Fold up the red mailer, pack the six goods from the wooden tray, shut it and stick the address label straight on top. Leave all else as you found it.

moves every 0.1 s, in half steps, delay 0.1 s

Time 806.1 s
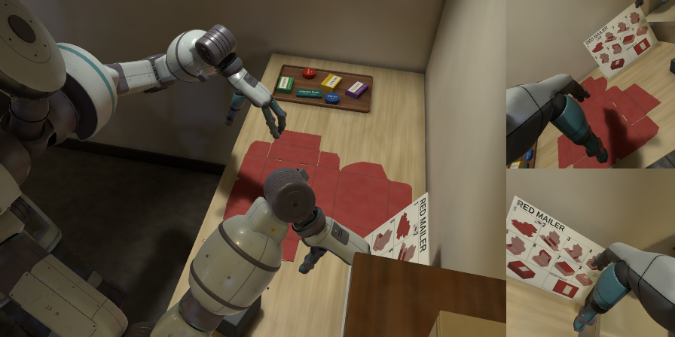C542 R548723415500600500594500467119t521487652i530630654m506630655e448743379 L504727546500600500406500533119t521514652i530370654m506370654e422738630

hold
L514500481
L535500451
L546500437
L545502441
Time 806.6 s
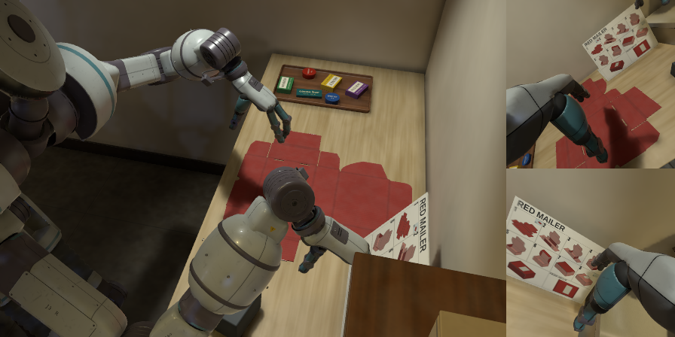C542 R548723415500600500594500467119t521487652i530630654m506630655e448743379 L510727538499600501406499533119t521514652i530370654m506370654e431726632

L539502446
L535500451
L530500460e538436499
L525500468e535488488
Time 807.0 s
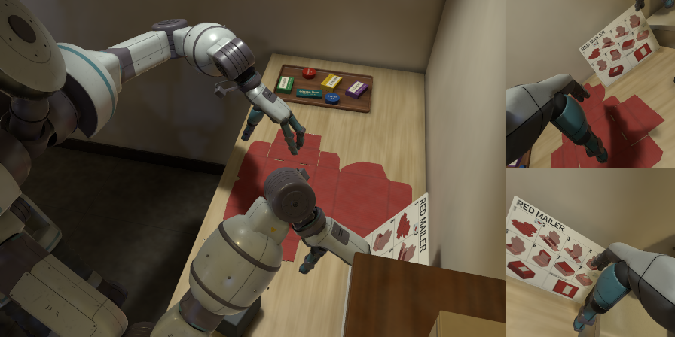C542 R548723415500600500595500467119t521487652i530630654m506630655e448743379 L517727528499600501406499533119t521514652i530370654m506370654e440705634

L522500471e535520478
L521500473e536528473
L521500473e536534470
L521502473e537540469
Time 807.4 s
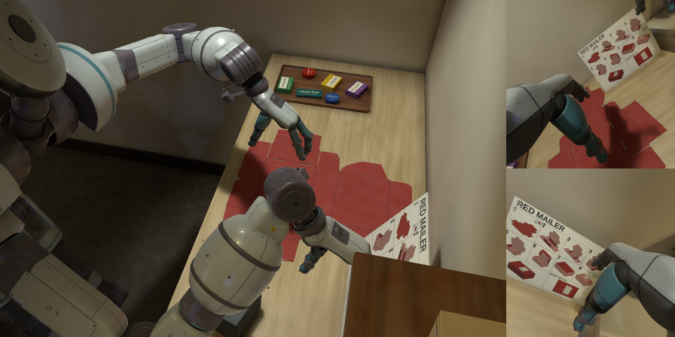C542 R548723415500600500595500467119t521487652i530630654m506630655e448743379 L521727523500600500406500533119t521514652i530370654m506370654e446709630

L522500469
L535500451
L552500431
L562500416
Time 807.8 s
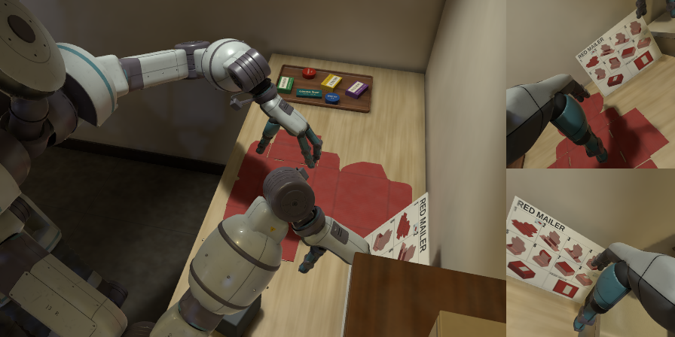C542 R547723415500600500595500467119t521487652i530630654m506630655e448743379 L529727512500600500406500533119t521514652i530370654m506370654e462723616

L566502409
L567500407
L567500407
L563500415
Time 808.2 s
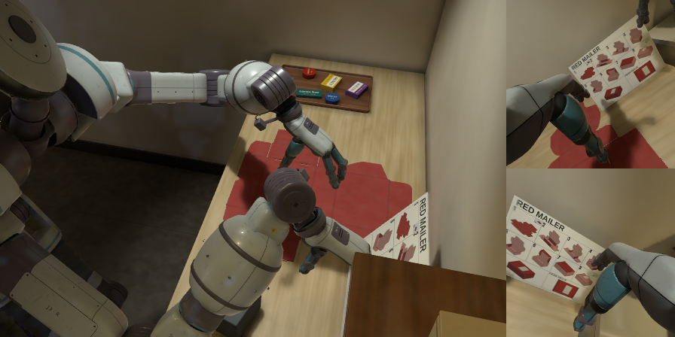C542 R548723415500600500594500467119t521487652i530630654m506630655e448743379 L543728493499600500406499533119t521514652i530370654m506370654e480731593

L558502421
L540502447
hold
L503500500
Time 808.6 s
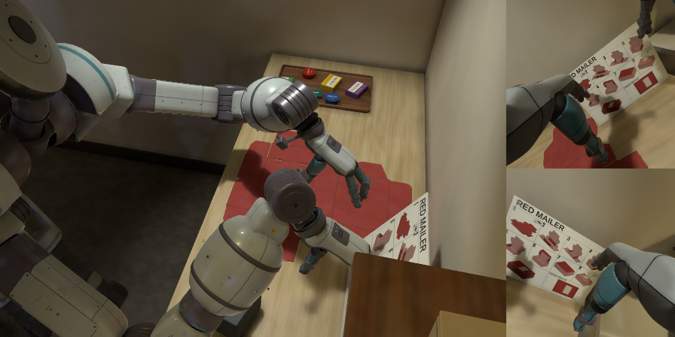C542 R548723414500600500594500467119t521487652i530630654m506630655e448743379 L552728481499600501406499533119t521514652i530370654m506370654e487732580

hold
L499500502
hold
hold
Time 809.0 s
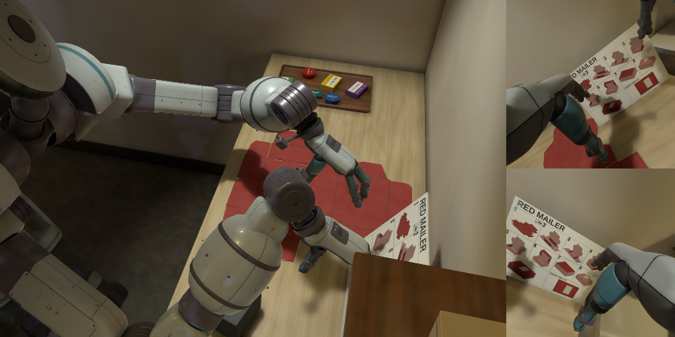C542 R548723415500600500595500467119t521487652i530630654m506630655e448743379 L552728481500600500406500533119t521514652i530370654m506370654e487733580

B499502500
B497504501
B495507501
B494510501
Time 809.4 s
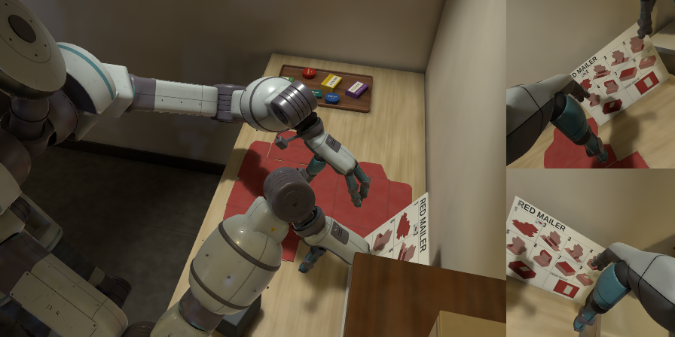C542 R547723416500600500595500467119t521487652i530630654m506630655e448743381 L551728483500600500405500533119t521514652i530370654m506370654e486733582

B492513501
B490515502
B489518502
B487521502
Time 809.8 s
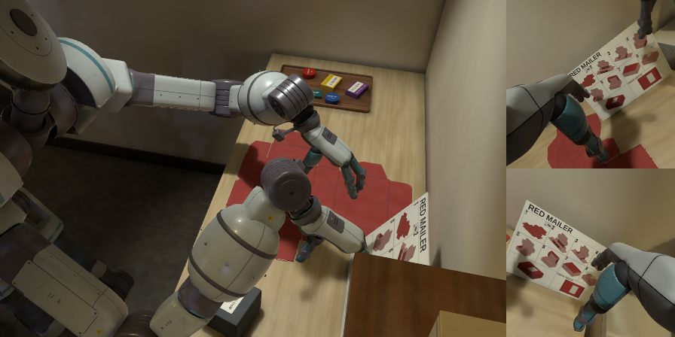C542 R546723423500600500595500468119t521487652i530630654m506630655e447743386 L550728490500600500405500532119t521514652i530370654m506370654e485733587

B486523503
B484525503
B483527503
B482529503
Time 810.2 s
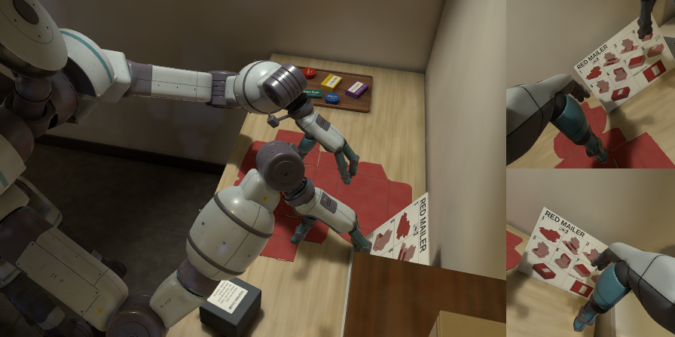C542 R544723438500600500595500469119t521487652i530630654m506630655e445743401 L547728505500600500405500531119t521514652i530370654m506370654e480733603

B480530504
B479532504
B478534504
B478536504
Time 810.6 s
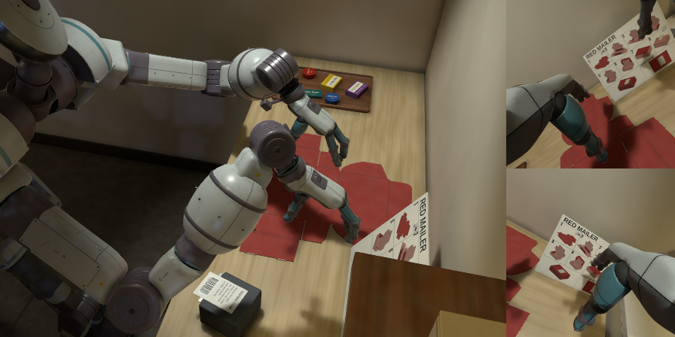C542 R540723456500600500595500470119t521487652i530630654m506630655e442743418 L542728523500600500405500530119t521514652i530370654m506370654e475733620

B477537504
B476538505
B475539505
B474540505
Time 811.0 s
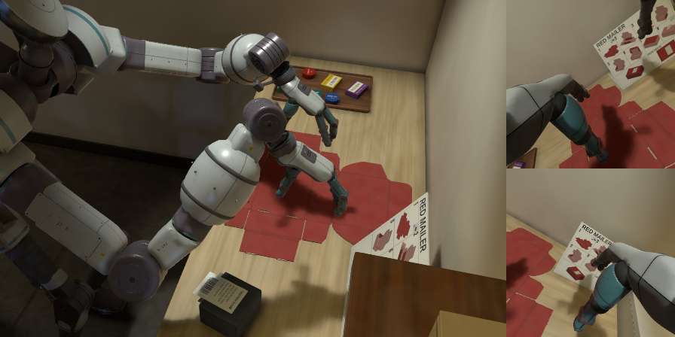C542 R536723477500600500596500471119t521487652i530630654m506630655e438743438 L538728544500600500404500529119t521514652i530370654m506370654e469733640

B474541504
B474541505
B474541505
B474540505
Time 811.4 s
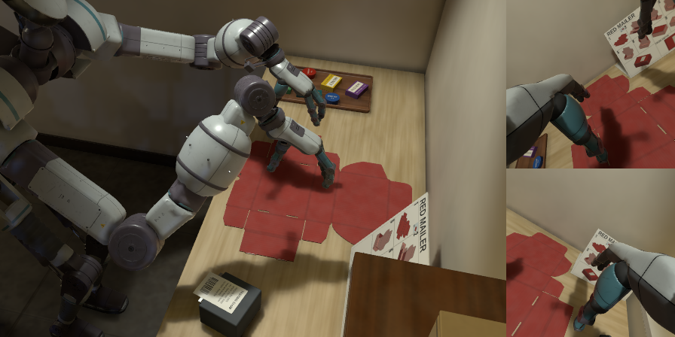C542 R532723500500600500596500472119t521487652i530630654m506630655e434743459 L532728567500600500404500528119t521514652i530370654m506370654e462733662

B475540504
B475540505
B475540505
B475539505
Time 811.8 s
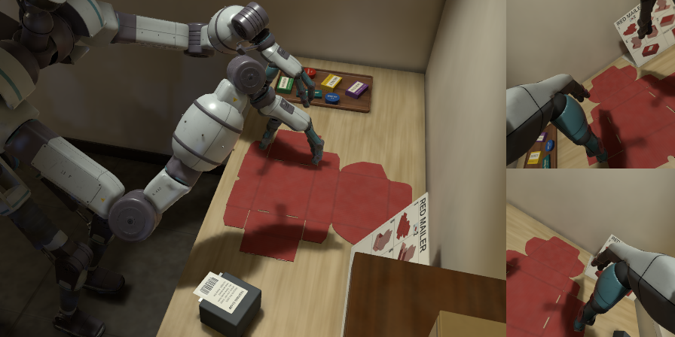C542 R527723522500600500597500474119t521487652i530630654m506630655e430743480 L526728589500600500404500526119t521514652i530370654m506370654e454733683

B476538504
B476537504
B477536504
B478534504
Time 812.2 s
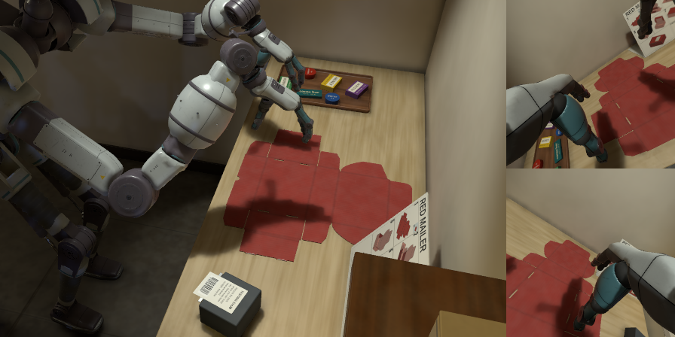C542 R522723540500600500597500475119t521487652i530630654m506630655e427743494 L521728607500600500403500525119t521514652i530370654m506370654e449733698

B480532504
B481530504
B482529503
B483527503
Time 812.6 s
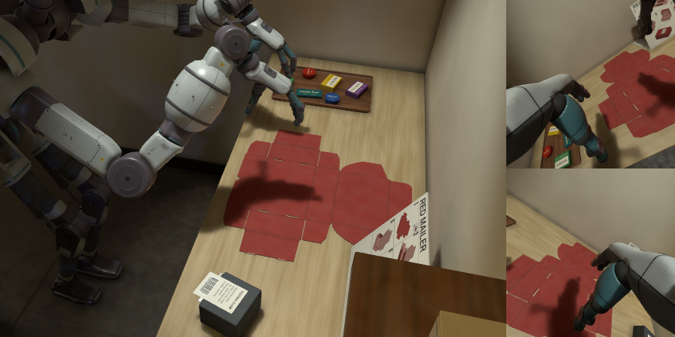C542 R517723560500600500597500476119t521487652i530630654m506630655e422743515 L515728626500600500403500524119t521514652i530370654m506370654e441733719

B484525503
B486522503
B487520502
B489517502
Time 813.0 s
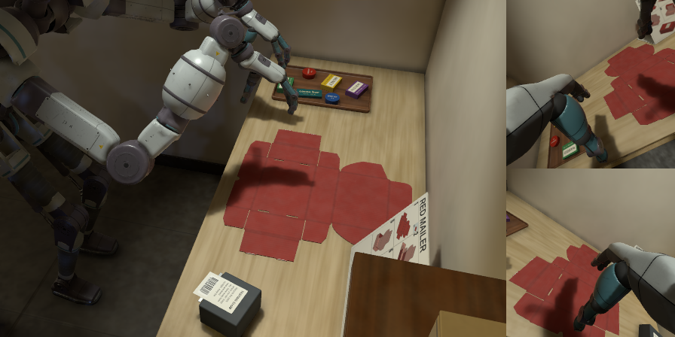C542 R514723572500600500597500477119t521487652i530630654m506630655e419743526 L511728639500600500403500523119t521514652i530370654m506370654e437733731

B491515502
B493512501
B494509501
B495507501
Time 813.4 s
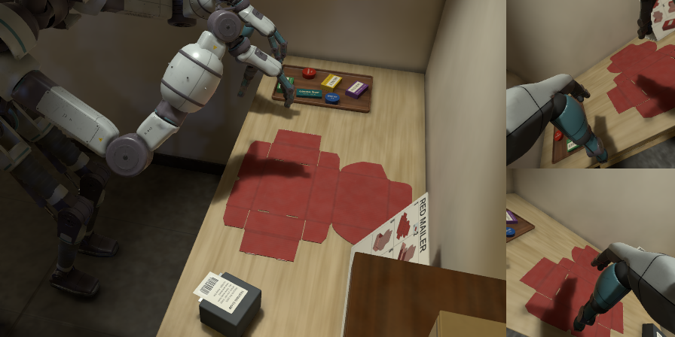C542 R512723579500600500597500477119t521487652i530630654m506630655e417743532 L509728645500600500403500523119t521514652i530370654m506370654e435733736

hold
hold
hold
hold
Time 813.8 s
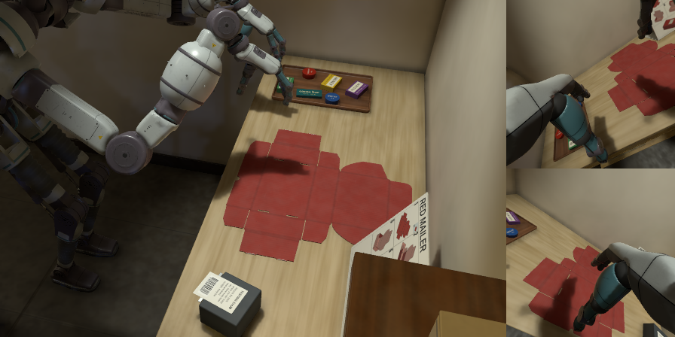C542 R512723580500600500597500477119t521487652i530630654m506630655e417743534 L509728647500600500403500523119t521514652i530370654m506370654e434733738

Li499500500m500503500
Li497500500m500524497
Li494500500m501557479
Li493500499m502569451
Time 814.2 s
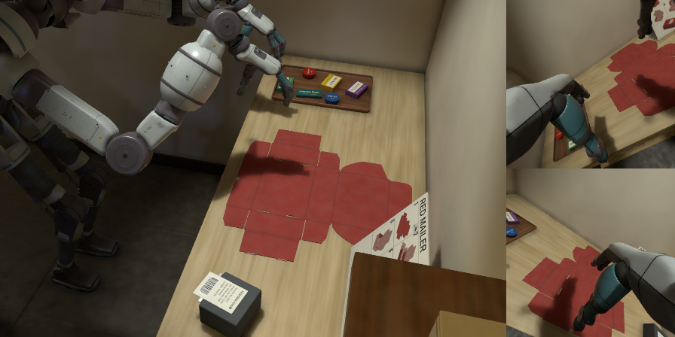C542 R512723580500600500597500477119t521487652i530630654m506630655e417743534 L509728647500600500403500523116t521514652i528370653m506384653e434733738

Lm502549445
Lm502521460
Lm501504483
Lm501501494
